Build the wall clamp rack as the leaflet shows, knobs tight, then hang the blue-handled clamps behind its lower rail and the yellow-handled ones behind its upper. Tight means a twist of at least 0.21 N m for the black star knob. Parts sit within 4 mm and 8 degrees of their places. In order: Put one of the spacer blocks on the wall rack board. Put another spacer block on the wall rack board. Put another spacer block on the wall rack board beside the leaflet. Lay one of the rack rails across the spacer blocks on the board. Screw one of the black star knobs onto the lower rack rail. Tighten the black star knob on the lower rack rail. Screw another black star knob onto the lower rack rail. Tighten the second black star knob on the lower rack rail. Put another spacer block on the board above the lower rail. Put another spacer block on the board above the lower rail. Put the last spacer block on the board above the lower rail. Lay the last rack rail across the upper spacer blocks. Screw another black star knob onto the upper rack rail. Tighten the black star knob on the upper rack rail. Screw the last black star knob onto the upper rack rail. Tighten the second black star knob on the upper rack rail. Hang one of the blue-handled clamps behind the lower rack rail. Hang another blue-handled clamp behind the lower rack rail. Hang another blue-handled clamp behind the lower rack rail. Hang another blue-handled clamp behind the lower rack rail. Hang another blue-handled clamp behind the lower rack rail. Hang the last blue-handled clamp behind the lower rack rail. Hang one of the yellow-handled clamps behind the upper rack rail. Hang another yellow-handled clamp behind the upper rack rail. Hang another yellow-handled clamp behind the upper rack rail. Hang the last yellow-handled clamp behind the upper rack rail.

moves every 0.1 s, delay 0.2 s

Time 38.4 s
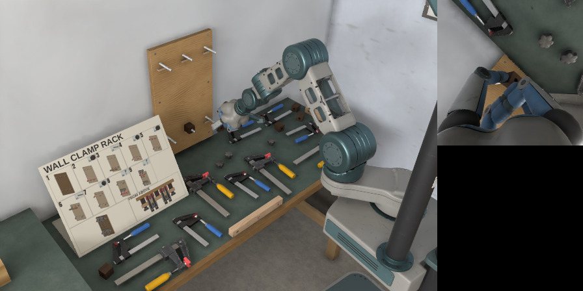C538 R503748600456576547426499433025t500482657i477500596m500525660r514500623e559644530

R504498501
R501499500
R499500502
R498500504
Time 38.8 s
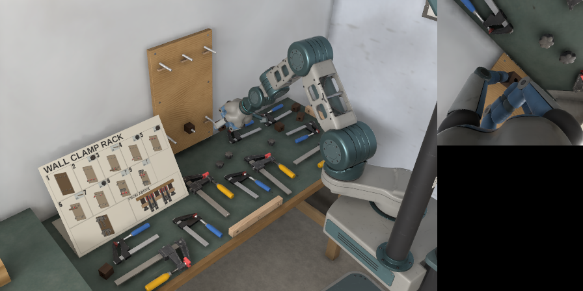C538 R504747600451575545429496430025t500482657i477500596m500525660r514500623e562643533

R497500503
R497500504
R496500505
R496500505
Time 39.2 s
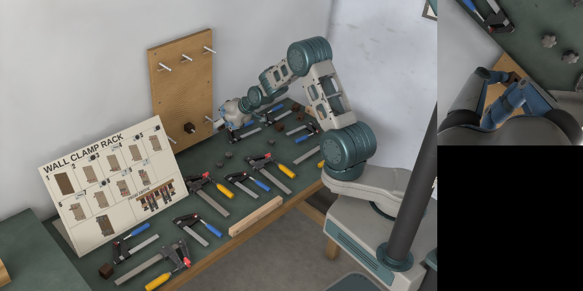C538 R503747602451575545429496430025t500482657i477500596m500525660r514500623e561644533

R497500505
R497500505
R496499505
R496499505t500497501
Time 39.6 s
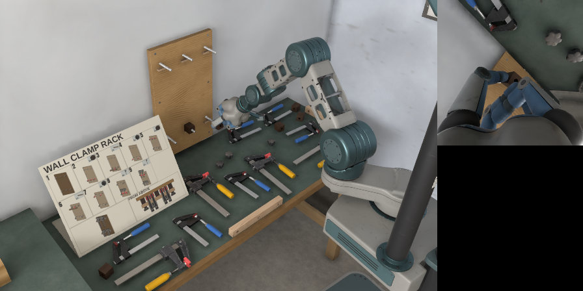C538 R501747604451575545429496430025t500482657i477500596m500525660r514500623e561645535

R497500505t500495501
R497500505t500494501
R497501505t500497500
R497500504t500501500
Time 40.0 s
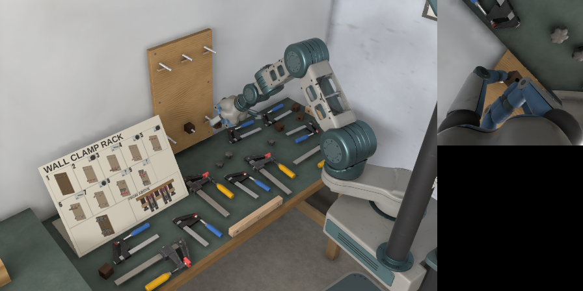C538 R499747606451575545429496430029t500477658i477500596m500525660r514500623e560646535

R500500500t500503500
Rt500503500
Rm500497500
Rt500504499
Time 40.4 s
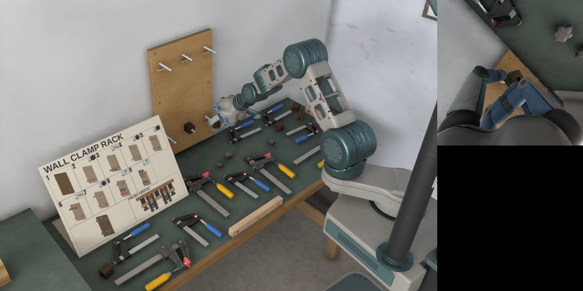C538 R499747606451575545429496430027t500478658i477500596m500524660r514500623e560647536

Rt500505498
Rt500505497r506500490
hold
R499501501
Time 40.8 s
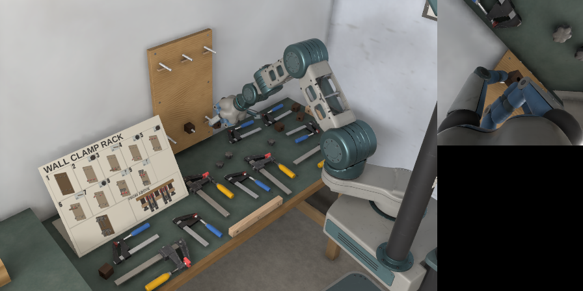C538 R499747606451575545429496430025t500481657i477500596m500526661r514500623e560647536

R498501503t500501499r506500490
R497501504t500499501
R497501504t500497502
R498500503
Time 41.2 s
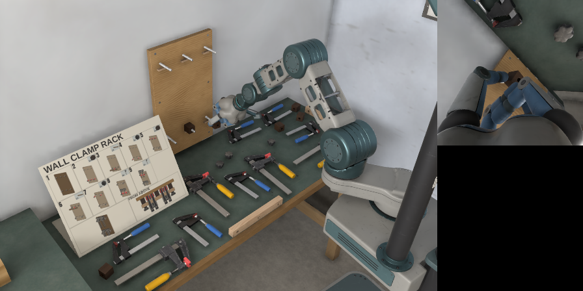C538 R498748607451575545429496430026t500481657i477500595m500526661r515500622e559647536

Rt500500501
R500500502t500501500r506500490
Rm500497500
R500500500t500501499
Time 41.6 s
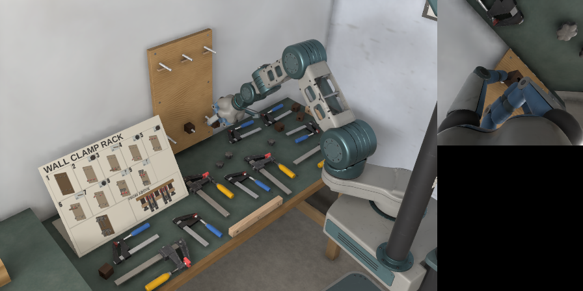C538 R498748608451575545429496430026t500480658i477500595m500525661r515500622e559648537

hold
Rt500501498
hold
Rt500500499
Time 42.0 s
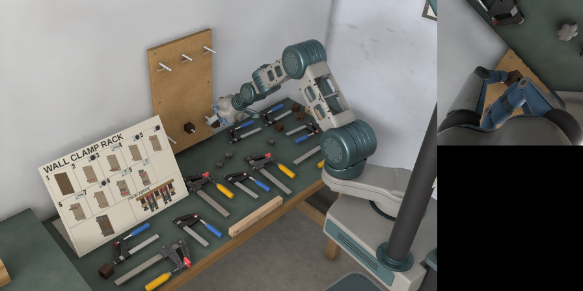C538 R498748607451575545429496430026t500480657i477500595m500525662r515500622e559648537

Rt500496499m500505499
Rt500495500
Rt500496501m500505499
Rt500499501m500505499
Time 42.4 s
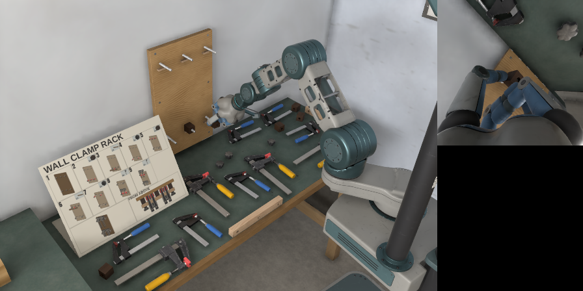C538 R498748608451575545429496430032t500477656i477500595m500528661r515500622e559648537

Rm500505499
Rt500501501m500502499
Rt500500501m500499498
Rm500497498
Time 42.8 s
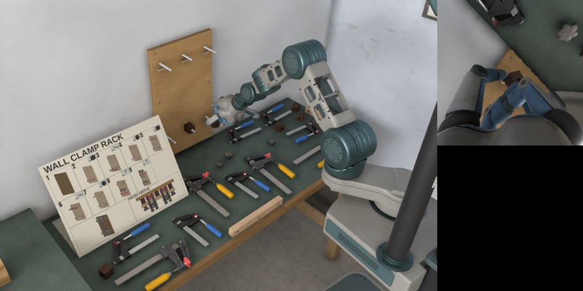C538 R498748608451575545429496430038t500476657i477500595m500533660r515500622e559648537

Rm500496498
hold
Rm500498499
hold
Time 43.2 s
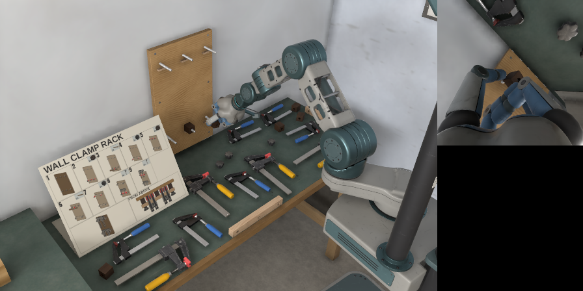C538 R498748608451575545429496430034t500476658i477500595m500529658r515500622e559648537

hold
R501500499499500501500
R501501499498501502500
R502502499496502503500
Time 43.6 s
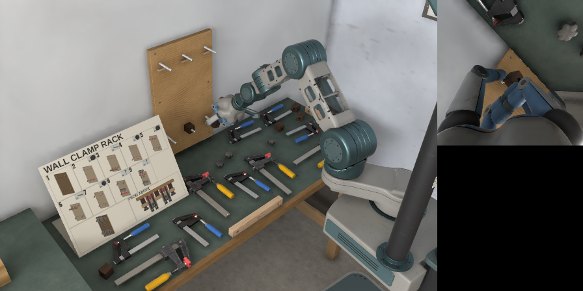C538 R498748607451575545429495430033t500476658i477500595m500528658r515500622e559648537

R502502498495503505500
R502502498495503505500
R501502498495503505500
R501502498496502504500
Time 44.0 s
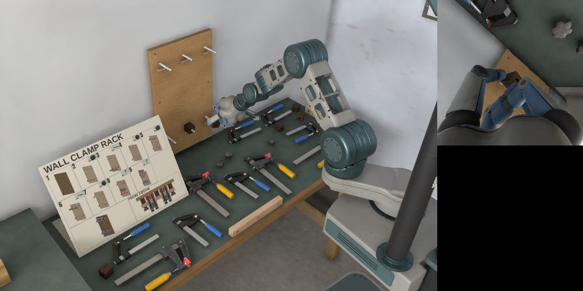C538 R498749606448574542426485434033t500476658i477500595m500528658r515500622e561648538

R501501499497502503500
hold
hold
hold
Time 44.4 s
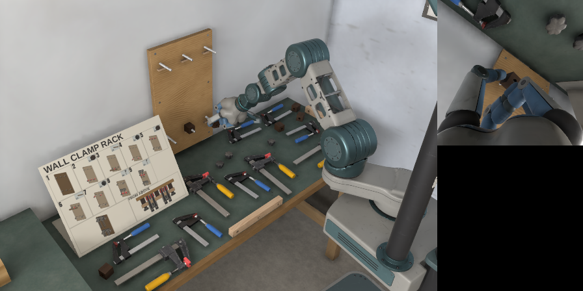C538 R498749606446574540425480436033t500476658i477500595m500528658r515500622e562648540

Rt500506500m500495501
hold
Rm500495501
Rt500503499m500495500
Rt500504499m500495500
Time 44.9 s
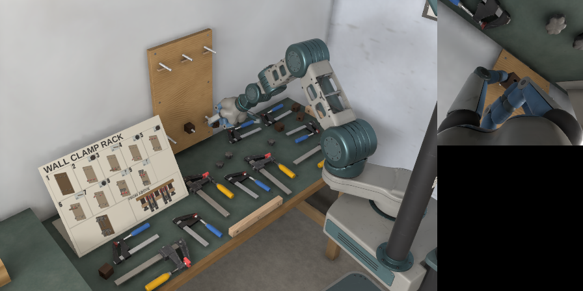C538 R498749606446574540425480436026t500480658i477500595m500525659r515500622e562648540

R500501500t500505498m500495500
Rt500506498m500495500
Rt500506497m500495500
Rt500506497m500495500
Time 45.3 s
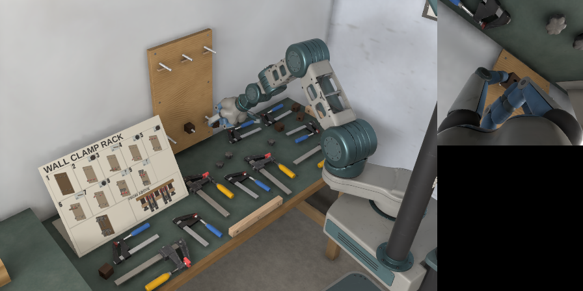C538 R499749606446574540426480436024t500482658i477500595m500525661r515500622e562648540

Rm500495500
hold
hold
R499500499501499499500
R499499500503499497500
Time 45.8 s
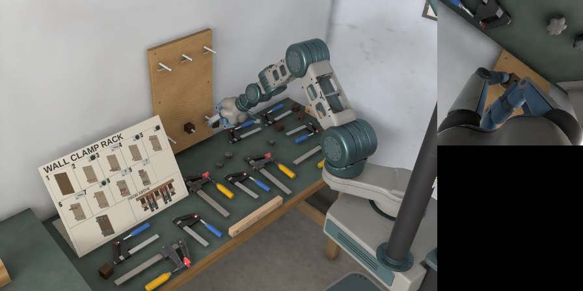C538 R499749606446574540425480436024t500483657i477500595m500526663r515500622e562648540

R498499500504499495500
R497499501505498494500
R497498502505498494500
R497498502505499495500
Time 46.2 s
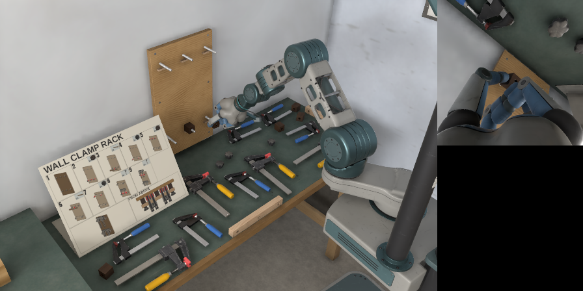C538 R498749606450575543426488434024t500484657i477500595m500526663r515500622e560648538

R496499503504499496500
R495499504
R495500505
R496500504
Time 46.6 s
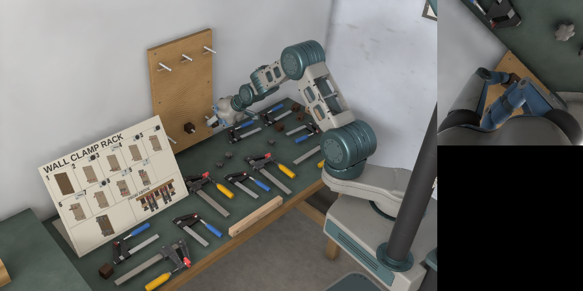C538 R497749608454576546427496432024t500484657i477500595m500526663r515500622e558648536

R496500504
R496500504
R496499505
R496499504
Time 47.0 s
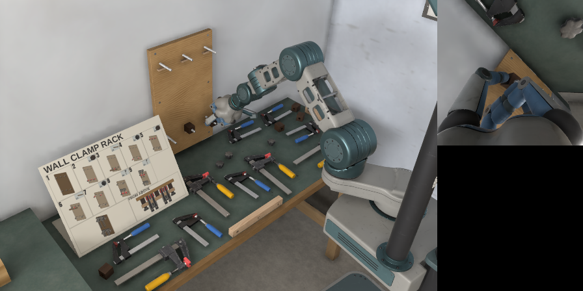C538 R496749609453576546427496432024t500484657i477500595m500526663r515500622e557650537

R497500503
R497500503
R497500502
R497500502
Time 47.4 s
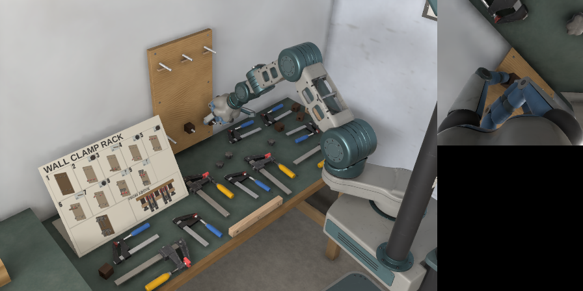C538 R494749611453576546427496432024t500484657i477500595m500526663r515500622e556651538

R497500503
R500500500
hold
hold
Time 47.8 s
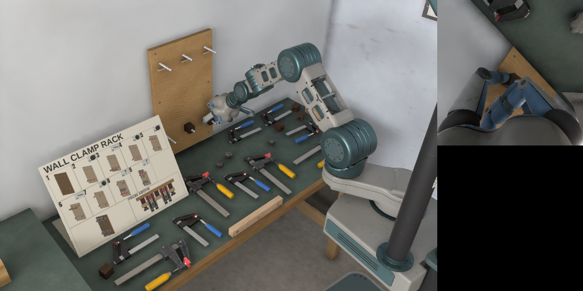C538 R494749612453576546427496432023t500484657i477500595m500526663r515500622e556651538

hold
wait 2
R500500499500500501500
R501500499501500503500
R502500498503500505500
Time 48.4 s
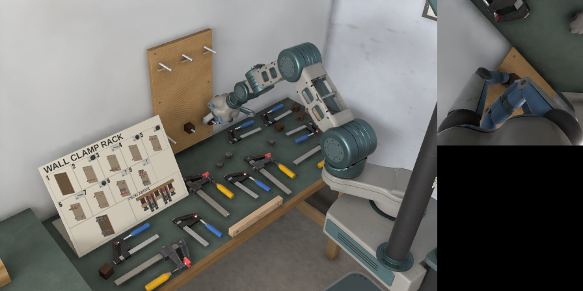C538 R494749611453575546427496432023t500484657i477500595m500526663r515500622e556651538

R502501498504500506500
R502501499504500507500
R501501499504500507500
R501500500503500506500
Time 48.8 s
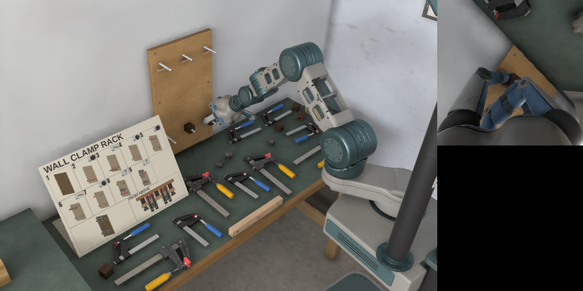C538 R494749611447569550427493432024t500484657i477500595m500526663r515500622e558651539

R500500501502500504500
R499500502
R498500502
R498500502
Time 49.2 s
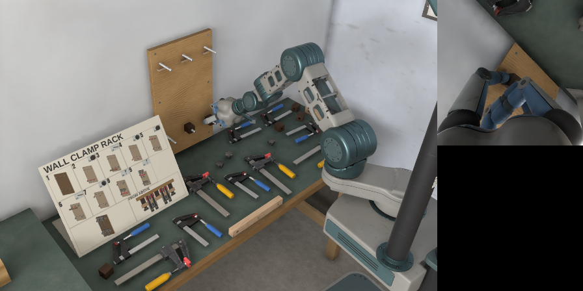C538 R494749611443564552427491432024t500484657i477500595m500527663r515500622e559652540

R498499503
R497499503
R498500502
R499500502
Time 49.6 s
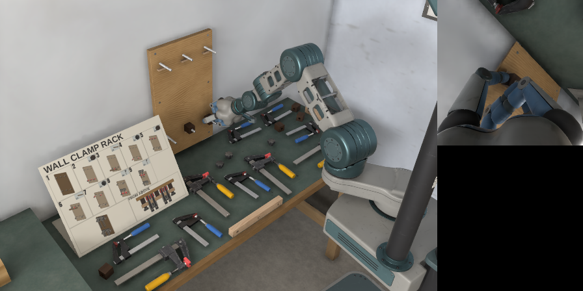C538 R493749612443564552428491432024t500484657i477500595m500527663r515500622e558652541

R498500502
R498500502
hold
R499499501
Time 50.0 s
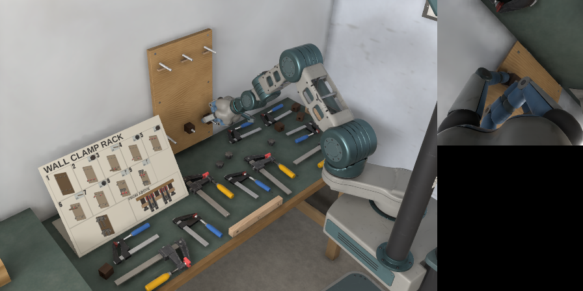C538 R493749613443564552427491432024t500484657i477500595m500527663r515500622e558653541

hold
R499500502
hold
R500500500
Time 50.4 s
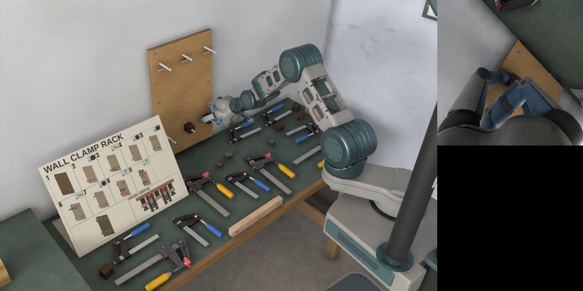C538 R492749614443564552428491432023t500484656i477500595m500527663r515500622e558653541

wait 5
Rt500493500m500503500
Rt500491499m500505499
Rt500493498m500505499
Rt500494500m500505499
Rt500498502m500505499
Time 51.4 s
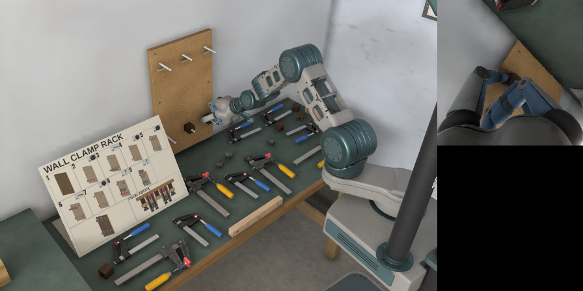C538 R492749613443564552428491432033t500478656i477500595m500529663r515500622e558653541

Rt500500502m500505499
Rm500505499
Rm500503499
Rm500500498
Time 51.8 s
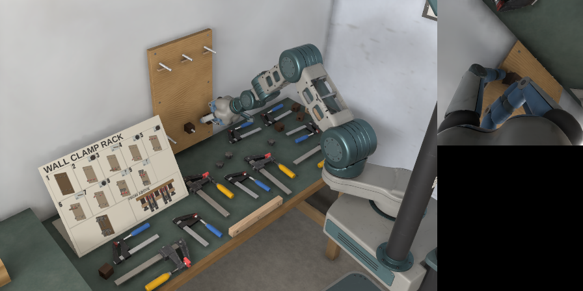C538 R492749613443564552427491432041t500475657i477500595m500535662r515500622e558653541

hold
Rm500498498
Rm500497498
R501499499m500497498
R505494495
R510488489
